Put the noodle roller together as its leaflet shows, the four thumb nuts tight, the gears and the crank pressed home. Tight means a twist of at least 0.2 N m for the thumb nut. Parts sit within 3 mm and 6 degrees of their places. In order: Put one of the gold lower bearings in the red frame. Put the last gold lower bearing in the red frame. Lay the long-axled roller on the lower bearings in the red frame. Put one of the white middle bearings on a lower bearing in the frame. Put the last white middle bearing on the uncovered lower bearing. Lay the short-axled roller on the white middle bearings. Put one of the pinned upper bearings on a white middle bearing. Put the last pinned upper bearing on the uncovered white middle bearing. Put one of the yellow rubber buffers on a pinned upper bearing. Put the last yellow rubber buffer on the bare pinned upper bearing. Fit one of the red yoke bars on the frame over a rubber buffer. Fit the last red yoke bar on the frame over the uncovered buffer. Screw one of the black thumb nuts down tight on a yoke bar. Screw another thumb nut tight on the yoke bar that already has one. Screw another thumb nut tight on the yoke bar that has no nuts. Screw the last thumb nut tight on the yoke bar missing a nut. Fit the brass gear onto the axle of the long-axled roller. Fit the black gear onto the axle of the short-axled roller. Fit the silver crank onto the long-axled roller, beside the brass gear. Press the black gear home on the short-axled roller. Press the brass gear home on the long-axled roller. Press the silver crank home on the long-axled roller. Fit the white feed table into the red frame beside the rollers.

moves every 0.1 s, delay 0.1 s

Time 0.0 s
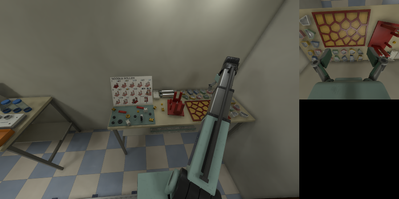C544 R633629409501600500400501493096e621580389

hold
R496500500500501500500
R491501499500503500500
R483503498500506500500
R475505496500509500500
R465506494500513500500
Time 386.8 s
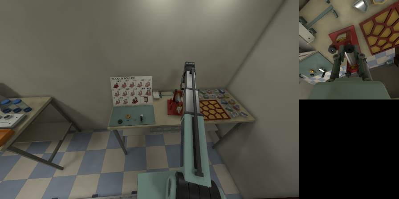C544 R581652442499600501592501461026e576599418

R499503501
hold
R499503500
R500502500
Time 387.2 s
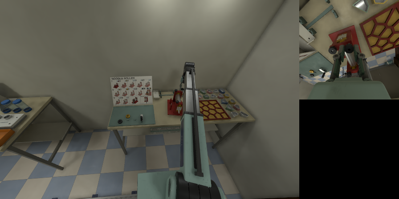C544 R581652442499600501592501461026e575599418

R500503500
hold
hold
hold
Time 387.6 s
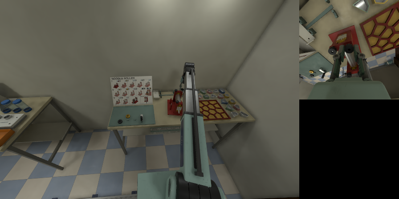C544 R581653442499600501592501461026e575600418

hold
hold
hold
R501500500
hold
hold
R500500500
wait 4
R500501500
hold
R500502500
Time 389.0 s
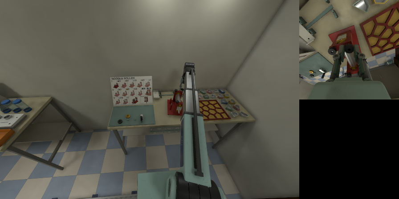C544 R581653442499600501592501461026e576600418

R500502500
R500503500
R500503500
R500503500
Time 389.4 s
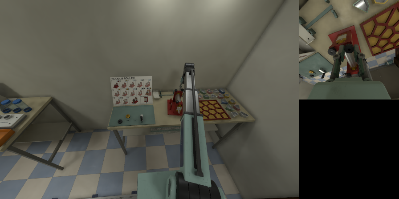C544 R581654442499600501592501461026e575601418

R500503500
R500504500
R500504500
R500504500
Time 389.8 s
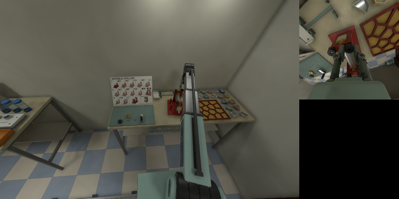C544 R581655442499600501592501461026e576602418

hold
R499502500
hold
hold
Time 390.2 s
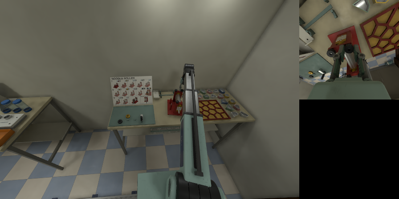C544 R581656442499600501592501461026e575602418

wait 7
R499501501500510500500
R499501501500522500500
R499501501500539500500
R499501501500552500500
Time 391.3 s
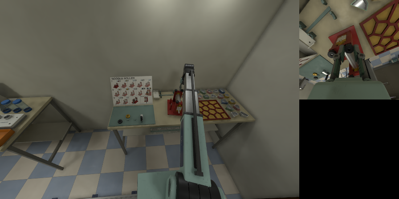C544 R581656442499600501587502450026e575602418

R499501501500562500500
R499501501500566500500
R499501501500568500500
R499501501500568500500
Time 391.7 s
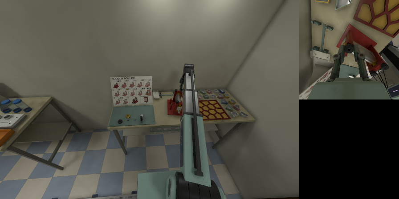C544 R580656443500600502540502408026e575602418

R500501501500568500500
R500501501500568500500
R500501501500568501500
R500501501500568501500
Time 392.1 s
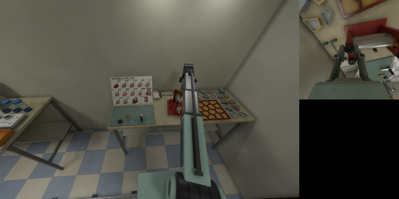C544 R580656443501600502468502405026e575602419

R500501501500568501500
R500501500500568500500
R500501500500568500500
R500500500500568501500
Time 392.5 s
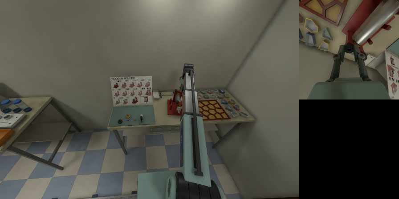C544 R580656444502600501409502458026e575602419

R500500499500568501500
R500500499500569501500
R500500499500569501500
R500500499500568501500
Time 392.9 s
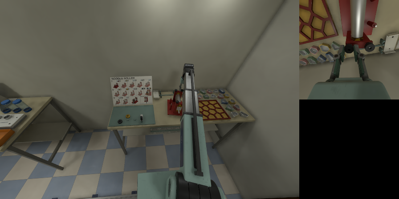C544 R580656444502600500405502530026e575602419

R500500499500568501500
R500500499500568501500
R500500498500568501500
R499501498501568501500
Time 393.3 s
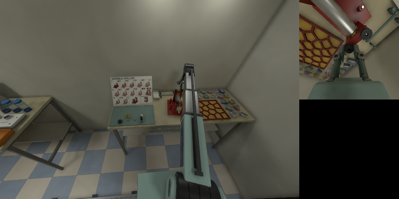C544 R581656444501600499441502581026e576602419

R499500498501568501500
R499500499501568500500
R498500499500568500500
R498500499500568500500
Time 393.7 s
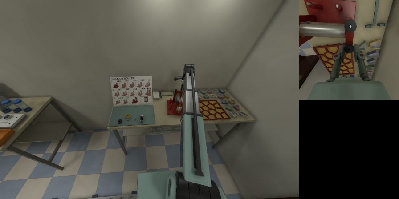C544 R581656443500600499510501599026e576603419

R498500499500568500500
R498500499501568500500
R498500499501568500500
R498500500501567500500
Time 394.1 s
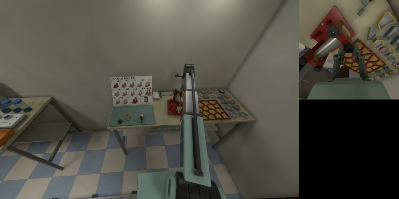C544 R581656443499600499574501567026e576603419

R498500500501558500500
R498500500500547500500
R498500501500530500500
hold
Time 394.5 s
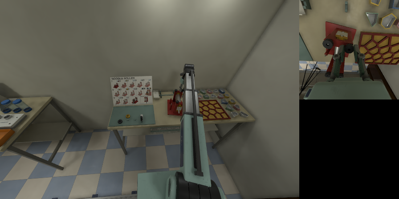C544 R581656442499600500600501509026e575603418

R499500501
hold
hold
hold
R499500501500500500515
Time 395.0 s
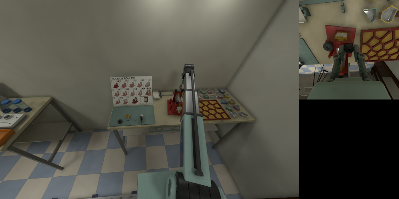C544 R581656443499600500600501503026e575603418

R499500501500500500509
hold
hold
R501500500500494500500
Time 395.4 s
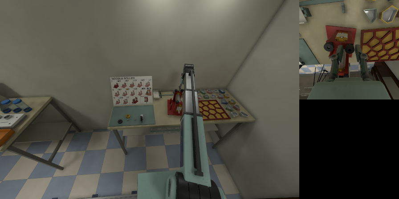C544 R581656443499600500600501503035e575603419

R500500500500483500500
R500500500500468500500
R500500500500451500500
R500500500500439500500
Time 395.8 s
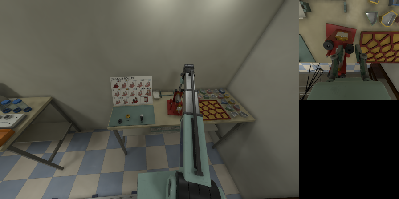C544 R581656443499600500597501523035e575603419

R500500500500432500500
R500500500500429500500
R500500500500428500500
R500500500500427500500
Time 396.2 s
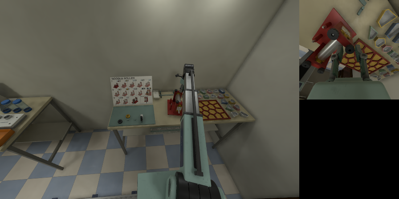C544 R581656443499600499566501575035e575603418

R500500500500427500500
R500500500500428500500
R500500500500428500500
R500500500499428500500
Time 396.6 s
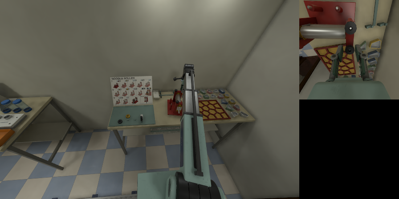C544 R580656443500600499485501599035e575603418

R500500500499428500500
R500500500499427500500
R500499500500427500500
R500499500500427500500
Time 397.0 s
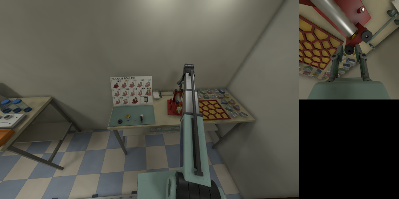C544 R580656443501600499426502568035e575603419

R500499500500428500500
R500500500500428500500
R500500500500428500500
R500500500500428500500
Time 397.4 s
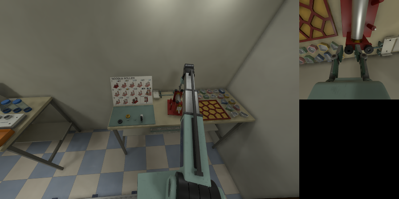C544 R580656443501600500401501487035e575602418

R500500500500428500500
R500500500500428500500
R501500500500427500500
R501500501500427500500
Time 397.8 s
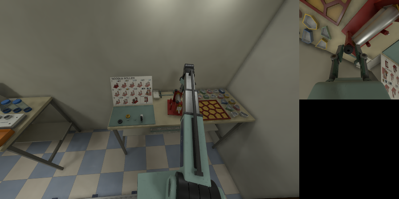C544 R580656442501600501438501421035e575602418

R501500501500427500500
R500500501500428500500
R500500500500428500500
R500500500500428500500
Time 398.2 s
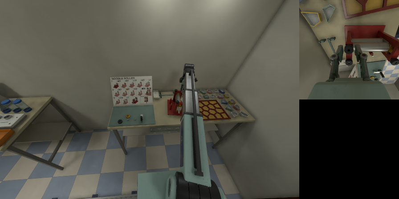C544 R581656443500600501502501400035e576602419

R500500500500428500500
R500500500500433500500
R500500500500444500500
R500500501500459500500
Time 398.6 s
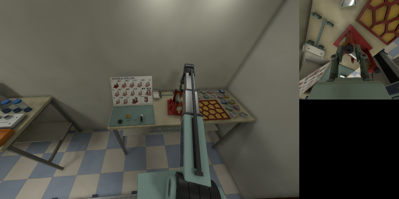C544 R581656443499600501571501429035e576602419

hold
hold
hold
R500500500500499500479
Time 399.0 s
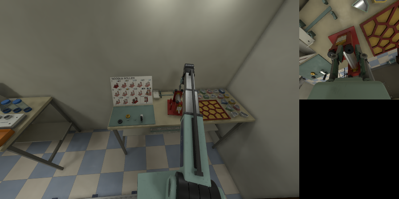C544 R581656443499600500591501458035e576602419

hold
hold
hold
hold
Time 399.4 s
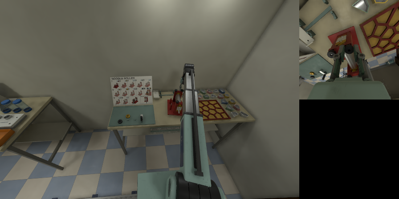C544 R581656443499600500591501459025e576602419

hold
R499500500500506500500
R499500499500516500500
R499500499500532500500
R499500499500549500500
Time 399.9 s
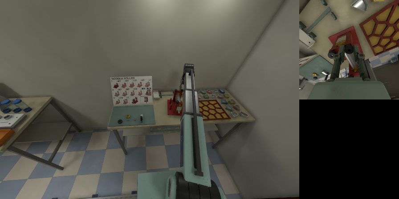C544 R581656443499600501587501451025e575602419

R500500499500561500500
R500500499500569500500
R500500499500571500500
R500500499500573500500
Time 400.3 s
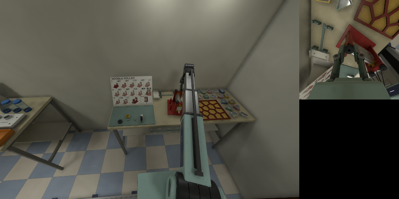C544 R581656443500600501533501406025e576602419

R499500499500572500500
R499500499500573500500
R499500499500572500500
R499500499500573500500
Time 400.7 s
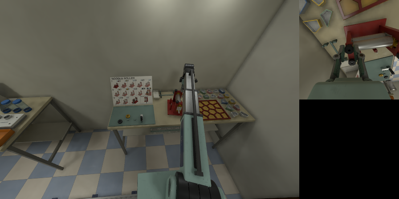C544 R580656443501600501466501406025e576602419

R499500499500572500500
R500500499500573500500
R500500499500572500500
R500500499500573500500
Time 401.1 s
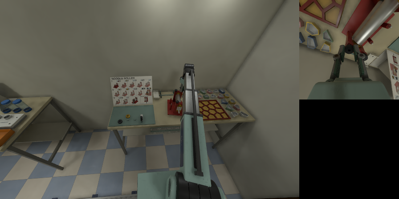C544 R580656443501600500410501456025e575602419

R500500499500572500500
R499500499500573500500
R499500499500572500500
R499500499500573500500
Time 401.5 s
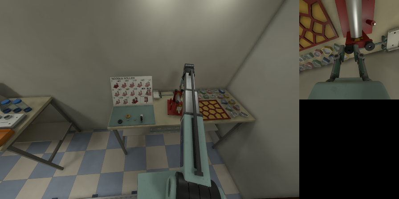C544 R580656443501600499405501532025e576602419

R500500499500572500500
R500500499500573500500
R500500499500573500500
R500500499500573500500
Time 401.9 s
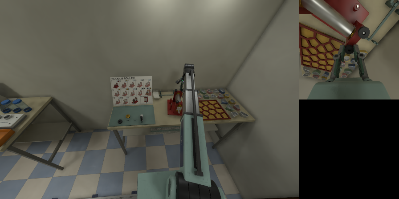C544 R580656443500600499455501589025e576602419

R500500499500572500500
R500500499500572500500
R500500499500572500500
R500500499500573500500
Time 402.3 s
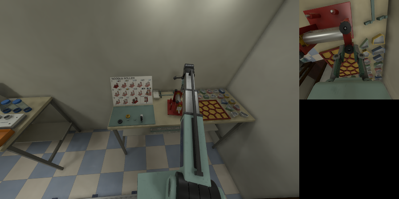C544 R581656443500600499530501595025e576602419

R499500499500573500500
R499500499500573500500
R499500499500567500500
R499500499500556500500
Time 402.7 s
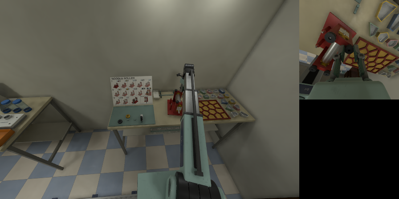C544 R581656443499600500589501546025e575602419

R499500499500540500500
R499500499500524500500
hold
hold
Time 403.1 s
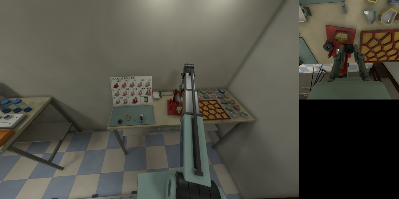C544 R581656443499600500600501505025e575603419

hold
hold
hold
R499500499500499500515
R499500499500499500510
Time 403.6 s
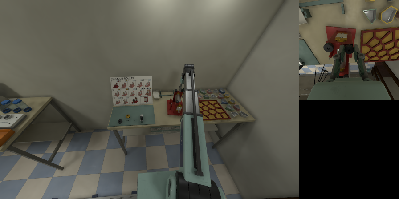C544 R581656443499600500600501502027e575603419

hold
hold
hold
hold
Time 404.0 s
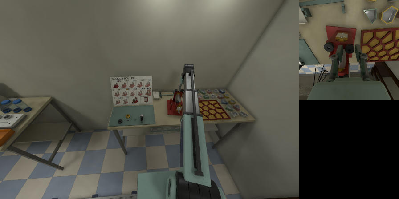C544 R581656443499600500600501503035e575603419

R500500500500494500500
R500500500500484500500
R500500500500468500500
R500500500500451500500
R500500500500439500500
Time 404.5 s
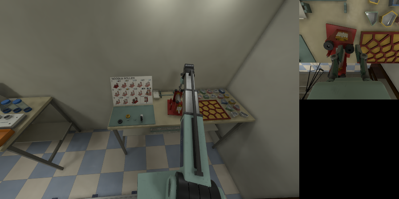C544 R581656443499600500599501516035e575603419

R500500500500432500500
R500500500500429500500
R500500500500428500500
R500500500500427500500
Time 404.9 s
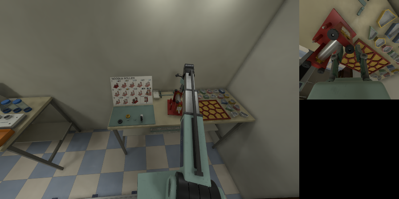C544 R581656443499600499559501581035e575603419

R500500500500427500500
R500500500500427500500
R500500500500428500500
R500500500500428500500
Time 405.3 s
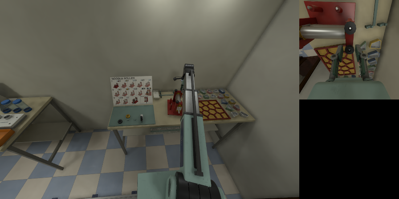C544 R580656443500600499485501599035e575603419

R500500500500428500500
R500500500500428500500
R500500500500427500500
R500500500500427500500
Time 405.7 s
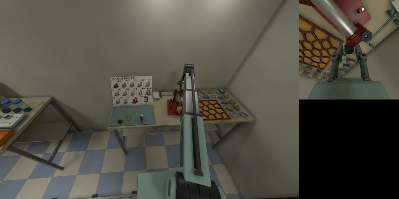C544 R580656443501600499426501568035e575603419

R500500500500427500500
R500500500500428500500
R500500500500428499500
R500500500500428499500
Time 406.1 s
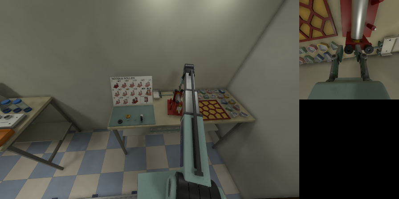C544 R580656443501600500400501496035e576603419

R500500500500427500500
R500499500500427500500
R500499500500427500500
R500499500500428500500
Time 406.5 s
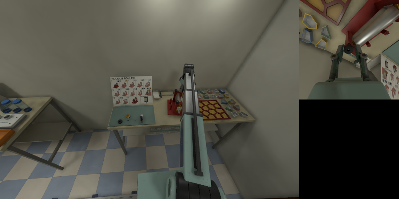C544 R580656443501600501439501421035e575602419

R500500500500428500500
R500500500500428500500
R500500500500428500500
R500500500500427500500
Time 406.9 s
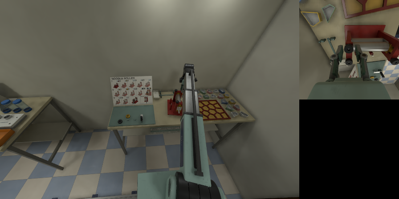C544 R580656443500600501502501400035e575602419

R500500500500427500500
R500501500500433500500
R500500500500444500500
R500500500500460500500
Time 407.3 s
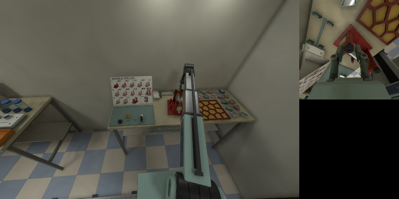C544 R581656443499600501571501430035e575602419

R500500500500476500500
hold
hold
R500500500500499500478
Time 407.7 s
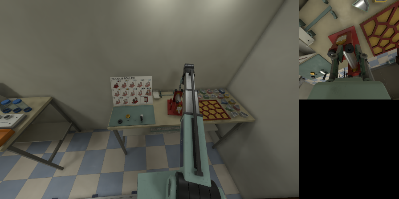C544 R581656443499600501591501459035e575602419

hold
hold
hold
hold
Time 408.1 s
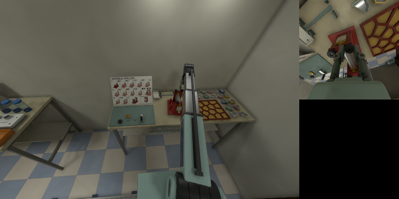C544 R581656443499600500592501460026e575602419

hold
R500500500500506500500
R500500500500516500500
R500500500500532500500
R500500500500549500500
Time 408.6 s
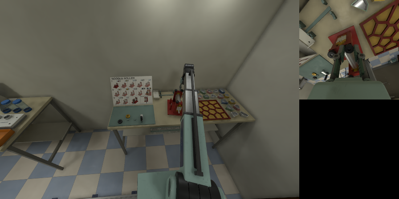C544 R581656443499600501585501448026e575602419

R500500500500562500500
R500500500500569500500
R500500500500571500500
R500500499500572500500
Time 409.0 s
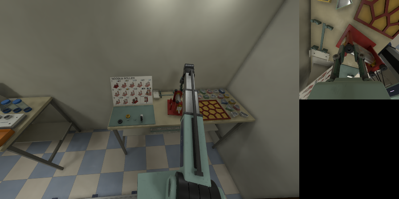C544 R580656443500600501533501406026e576602419

R500499499500572500500
R500499499500572500500
R500499499500573500500
R501499499500573500500
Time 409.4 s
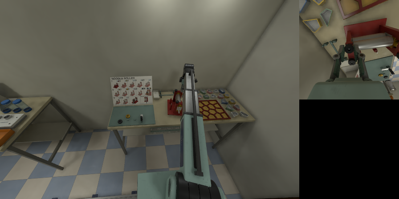C544 R580656443500600501467502406026e575602419

R500499499500573500500
R500499498500572500500
R500499498500572500500
R500500498500572500500
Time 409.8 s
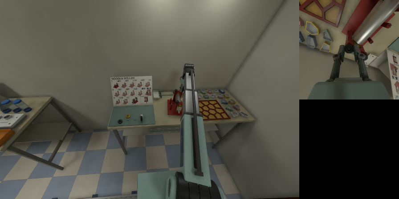C544 R580656443501600501406502465026e575602419

R500500498500573500500
R500500498500573500500
R500500499499573501500
R499500499500572501500
